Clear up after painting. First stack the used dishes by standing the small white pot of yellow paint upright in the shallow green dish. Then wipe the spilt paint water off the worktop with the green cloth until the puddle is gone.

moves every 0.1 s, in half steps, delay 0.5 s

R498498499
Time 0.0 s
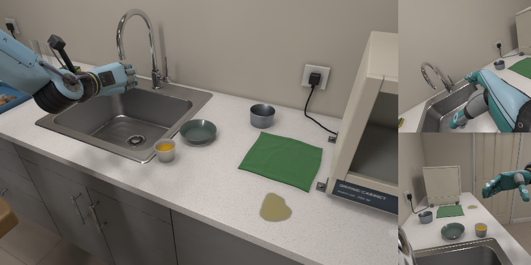C536 R436581438469544584591490540096t515488623i521606624m504606625r487607622l472604602e369496353

hold
Ri501500500r500489501l500498501
Ri502500500m501500500r500458494l502476507
Ri502500500m502500500r502437467l506446496
Rr503450448l507439468
Rl505462455
Rl501489465
Rl500500486
Rr500501495l501500495
R504500502500502500500l501501497
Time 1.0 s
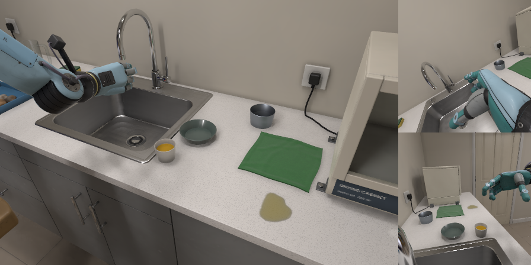C536 R436581438468544584591490540096t515488623i523605624m505606625r488562613l474576609e369496353

R510502502498506499500r500500498l501500498
R523508507496514500500r500500499l500501499
R535514510494522499500
R543522511491530500500
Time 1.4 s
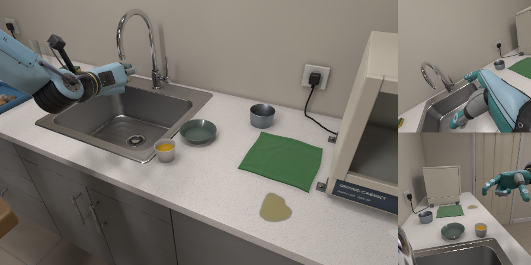C536 R436581438469544584591490540096t515488623i523606624m506606625r490539571l478538564e369496353

R549528509488536501500
R550534506487540505500
R550538501486542507500
R542540500487544509500
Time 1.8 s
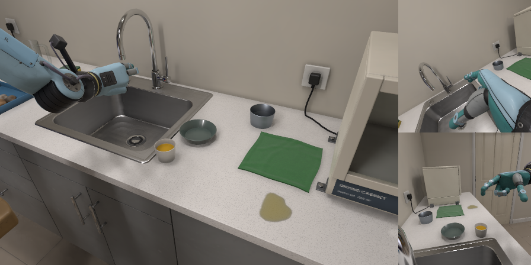C536 R438582438471545585592490537096t515488623i523606624m506606625r490540567l479538560e369497353

R533538496487544509500
R527538490487542509500
R522540486487542509500
R518542480489542510500
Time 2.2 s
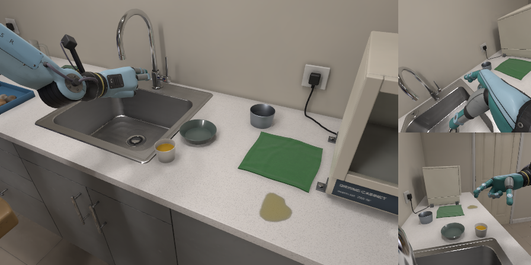C536 R447586440487550586598492519096t515488623i523606624m506606625r490540566l479539560e371497356

R515542476489542510500
R514540471489544508500
R513538468489544508500
R512536466488544507500
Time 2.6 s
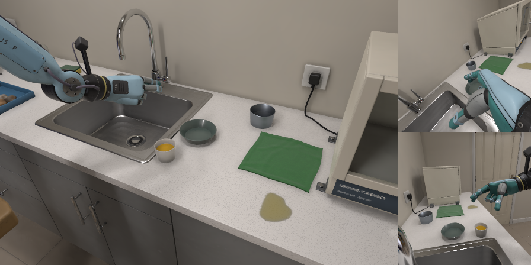C536 R454593440503555583600497498096t515488623i523606624m506606625r490540566l479539560e373497359

R512534464488542507500
R512532466485542508500
R509532467485542508500
R506530468485544508500
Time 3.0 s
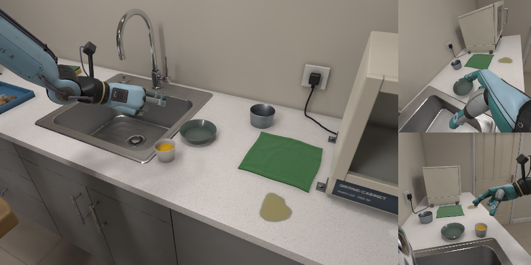C536 R458601436521562576596502471096t515488623i523606624m506606625r490540566l479539560e375498363

R503530470486544507500
R498528475486540507500
R493530477488536507500
R491524481488530507500
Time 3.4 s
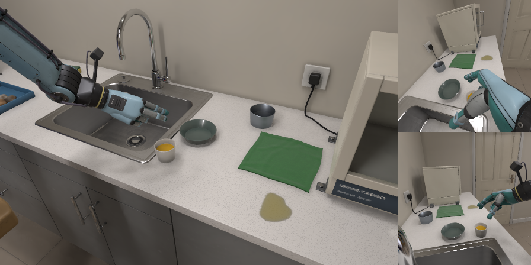C536 R461607430536568564585504448096t515488623i523606624m506606625r490540566l479539560e377498368

R492516485490522507500
R493508490494514504500
hold
hold
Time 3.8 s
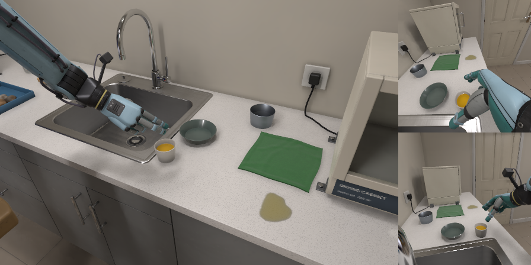C536 R463613424547574548570502429096t515488623i523606624m506606625r490540566l479539560e380500375

hold
hold
hold
hold
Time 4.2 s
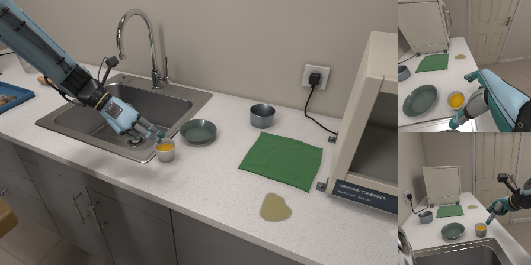C536 R462616421550579536559500419096t515488623i523606624m506606625r490540566l479539560e381502380

R499496497
hold
hold
hold
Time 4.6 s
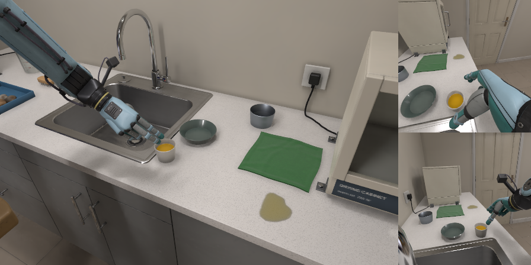C536 R461617421550579535558500419096t515488623i523606624m506606625r490540566l479539560e382502380

R503506499
R507518499t500501500
R517540497
R526558497i500495501m500498500
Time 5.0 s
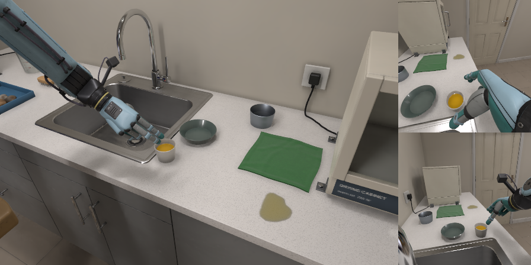C536 R462616421550579535558500419096t515488623i523606624m506606625r490540566l479539560e381502380

R529570500t500504501m500495500
R526572506t500505501
R520564509t500506501i500498500m500499500
R517552510t500502500i501499500m500498500
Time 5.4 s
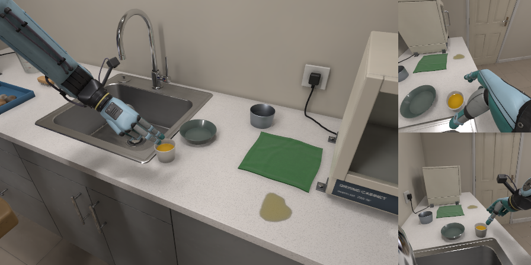C536 R462617421550579535558500419096t515488623i523606624m506606625r490540566l479539560e382502381

R515540509
R515530507
R509518504t500499500
hold
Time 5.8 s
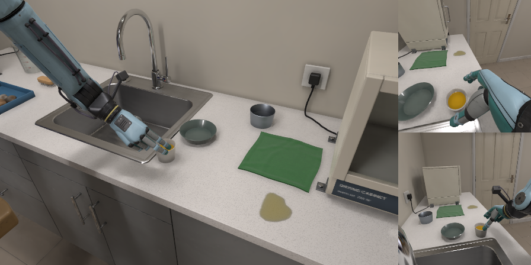C536 R467628421550579535558500419094t515492624i523601625m506602625r490540566l479539560e389507391

hold
Rt500503500i500498500m500498500
Rt500507500i500495500m500495500
Rt500510500i500492500m500492500
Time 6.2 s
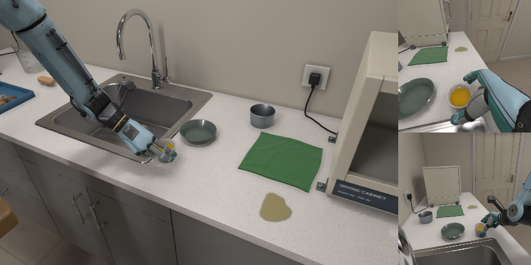C536 R470637423550579535558500419091t515494624i524599625m506600625r490540566l479539560e395512399

Rt500511500i500490500m501490500
Rt500511500i500489500m501489500
Rt500506500i500489500m500489500
Rt500501500i500495500m500495500
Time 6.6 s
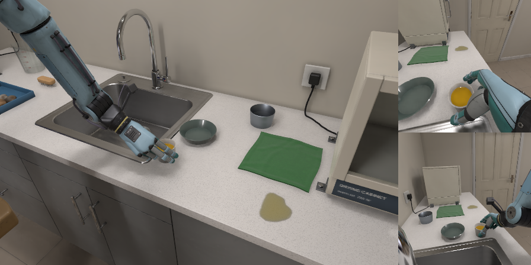C536 R470638423550579535558500419090t515494624i524599625m506600625r490540566l479539560e396513400

Ri500501500m500495500
Rt500506500i499499500m500499500l500500499
Rt501513500i499495500m500496499r500500497l500500498
Rt501519499i499491500m500493499l501500497
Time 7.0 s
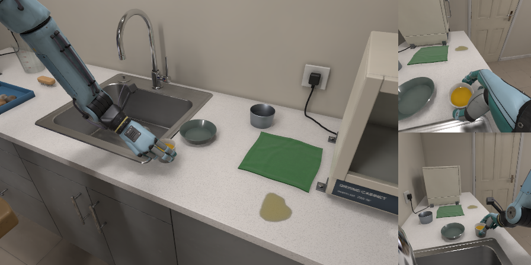C536 R470638423550579535558500419066t515507624i524587625m507588625r490540566l479539560e396513400

Rm500492498r500500497
Rt501518498i499490499m500491498r500500497l501500497
Rr500500497
Rr500500497l500500498
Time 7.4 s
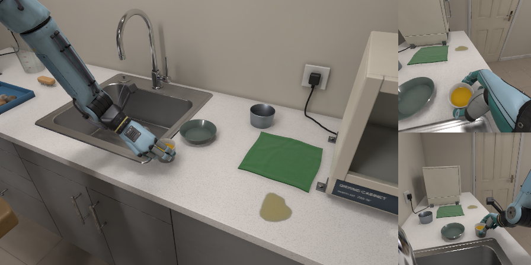C536 R470638423550579535558500419061t515507624i524584625m506582625r490540566l479539560e396513400

Rr500500497l500500498
hold
Rr500501497l500501498
hold
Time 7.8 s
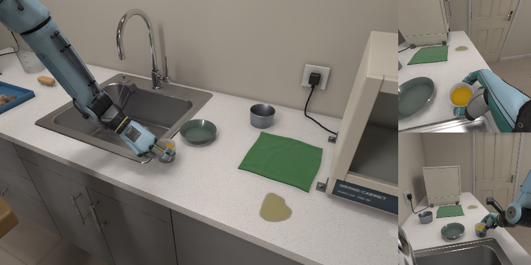C536 R470638423550579535558500419058t515510624i524584626m506582625r490540563l479539556e396513400

R498494499
R496484498r499501499l500501499
R497468501
R498450504
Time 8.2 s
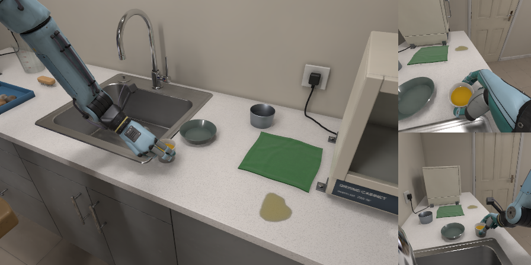C536 R470638423550579535558500419058t515510624i523583625m506582625r491540559l479539554e396513400

R508438511i500490499r500501499l500501499
R519432520500498500500
R535440534
R551458552
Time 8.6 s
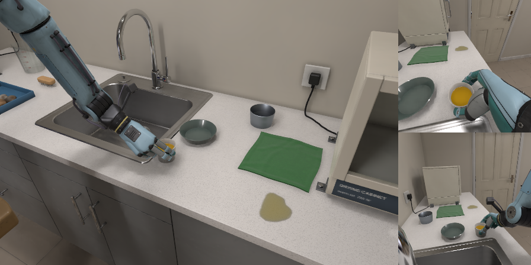C536 R470637424550579535558500419058t515510624i523583625m506582625r490541557l479540552e395513400

R560480565500498500500
R566492572500496500500
R564498572
R558504569
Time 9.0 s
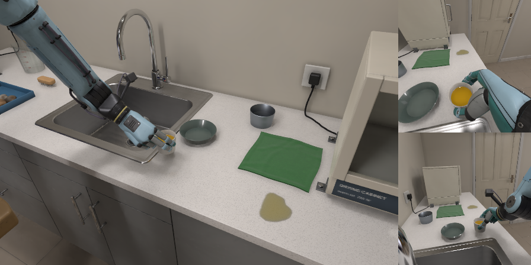C536 R472628425550579535558500419058t515510624i524583625m507582625r490542556l478542551e392509394

R552510564501498498500
R544514558
R536514546
R527510532
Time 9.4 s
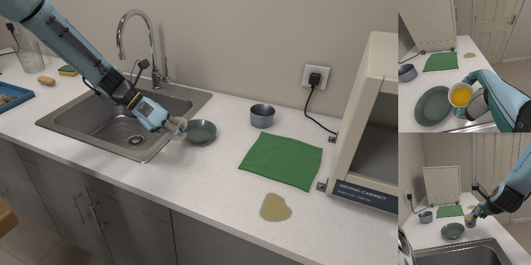C536 R480624434549579536559500419058t514510624i524583625m507582625r490542556l478542551e394511396

R516506518
R507502510
hold
hold
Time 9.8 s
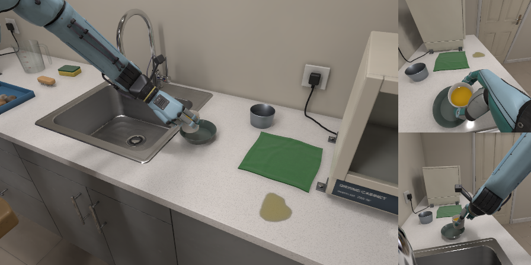C536 R490625447549579537560500420058t514510624i524583625m507582625r490542556l478542551e400517403

R498496499
hold
hold
hold
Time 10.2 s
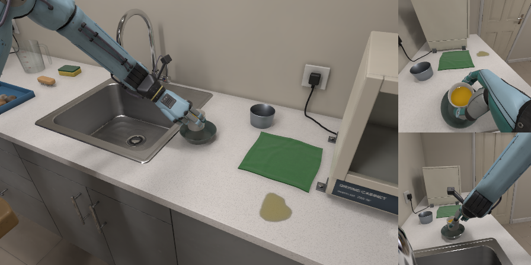C536 R494627451549579537560499420058t514510624i524583625m507582625r490542556l478542551e403520406

R498498499
R500504500
R501508498t503518498m499492499r500501500
R501510498
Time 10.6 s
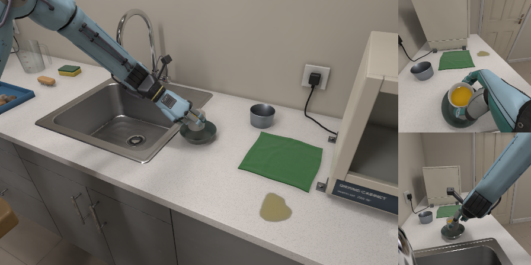C536 R494627452549579537560499420058t514510624i524583625m507582625r490542556l478542551e403520407

R501510498
R501512498
R503512499
R503512499
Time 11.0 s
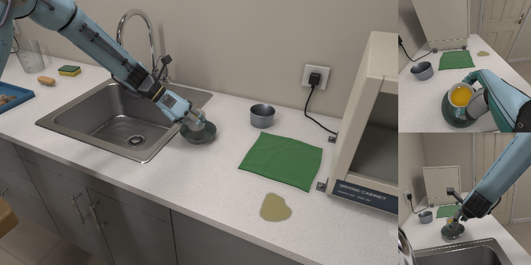C536 R494628452549579537561499420058t514510624i524583625m507582625r490542556l478542551e403521407

R500512500
R498512499
R496512498
R497512496
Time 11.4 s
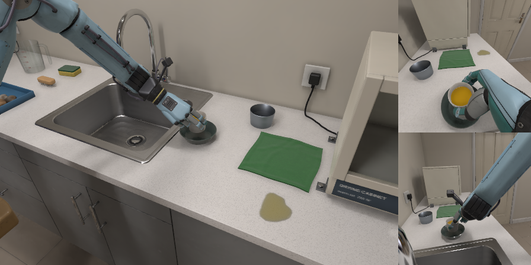C536 R495630452549579537560500420058t516510624i524583625m506582625r490543556l478542551e404522408

R499512497
R499512497
R498510499t500518498i499490500
R496510498
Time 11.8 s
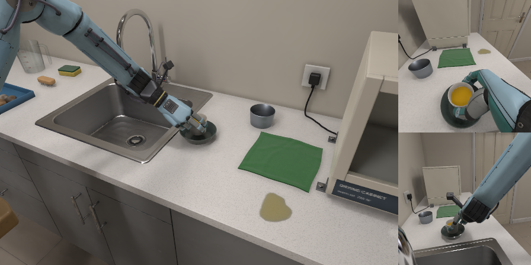C536 R495633452549579537561500420058t516510624i524583625m506582625r490543556l478542551e405523409

R496510498
R498510499
R498496499
hold
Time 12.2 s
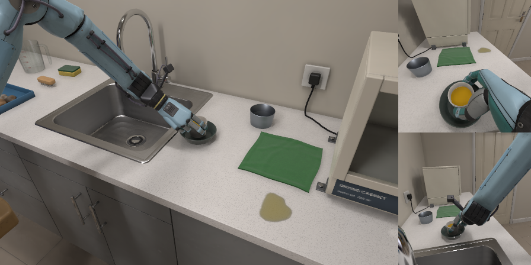C536 R495635452549579537560499420058t516510624i524583625m506582625r490543556l478542551e406525411

hold
hold
hold
hold
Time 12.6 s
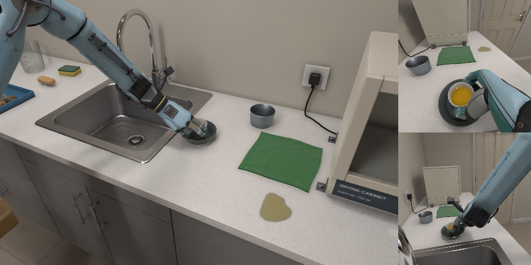C536 R495637452549579537561499420058t515510624i524584626m506582625r490543556l478542551e406526412

Rt501517498m501492499
Rt501508500i499495500m500496500
Rt501500500i500501500m499500500
Rt500499500m499500500
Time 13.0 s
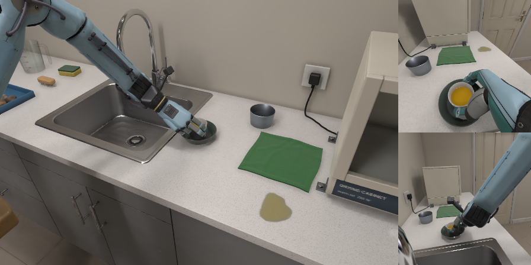C536 R495637452549579537561500420058t515510624i524584626m506582625r490543556l478542551e406525412

Ri500501500m500501500
Rt500499500i500501500
Rt500499500i500502500m500502500
Rt500495500i500505500m500507500r500500501l500500501
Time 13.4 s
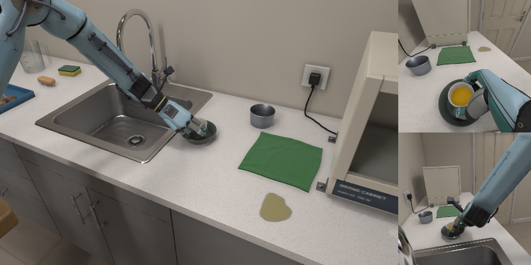C536 R495637452549579537561500420058t515510624i524584626m506582625r490543556l478542551e406525411

Rt500493500i500507500m501509500r500497503l500498504
Ri500505500m501506500r500498506l500499503
Rt500497500r500500504l501498505
Rr500500503l501500503
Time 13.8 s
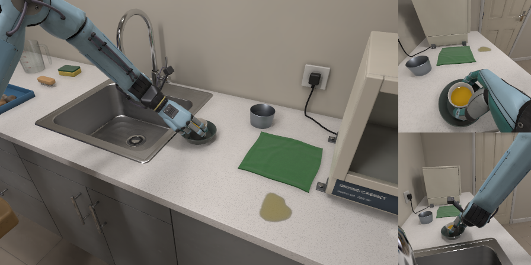C536 R495637452549579537561499420062t515508624i524586626m505584626r490543556l478542551e406525411

Rm500501500r500500502l500500503
R496490498r500500502l500500502
R497478496i500501500m500501500r500500502
R494456495t500499500m500502500r500500502l500500501
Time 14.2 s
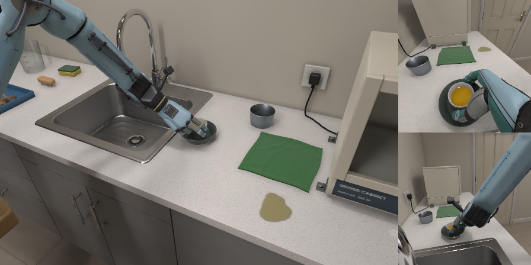C536 R495637452549579537560499420075t515502624i524592626m506592626r490541559l478540554e406525411

R490432489m500501500l500500501
R500422480t500497500i500503500m500503500r500500502
R522426471500504500500t501499500i500501500m500501500r500499501
R557448463499508497500t501497500i500504500m500504500r500499501l501499501
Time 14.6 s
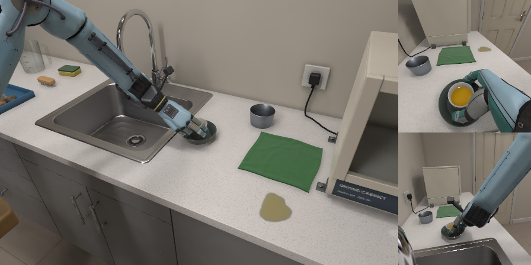C536 R495637452549579537561499420077t515501624i524592626m506592626r490541563l478540557e406525411

R590474458499512497500t500499500i499501500m500501500
R611494455499514497500t500496500i499504500m500504500
R622504451500516496500t500498500i500501499m500501499
R623508449500516496500t500496500i500503500m500504500
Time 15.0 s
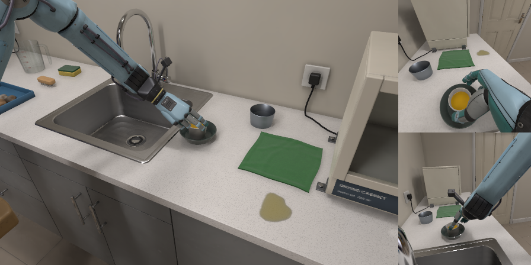C536 R494627450549579537560500420080t514499624i524594626m506594626r490541565l478540559e403520406

R624508447498516495500t500498500m500501500
R623510449498516495500t500497500i500504500m500504500
R621512453498516495500t500499500m500501500
R620514455498514495500t500497499i500503499m500504500
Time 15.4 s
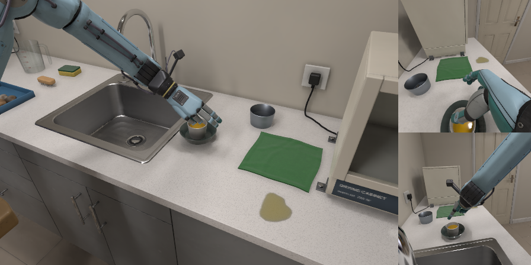C536 R507621444552579534556498417086t515496624i524598626m506597626r490540566l479539560e408520403

R620514455500514496500t500499500i500501500m500501500
R611524457500514496500t500497499i500503499m500504500
R596538461500512496500
R574554468499510497500m500503500
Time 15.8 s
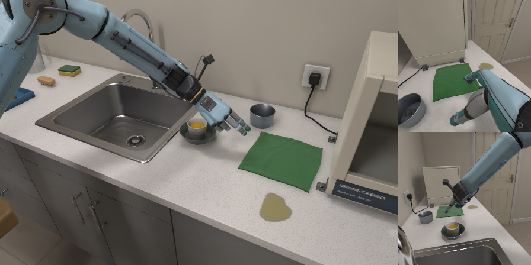C536 R526623436556578529549497413093t515493624i524601626m506600625r490540566l479539560e420529404

R559564472499510497500t500499500e544578514
R542562480499508497500e537570515
R526552486
R515532492
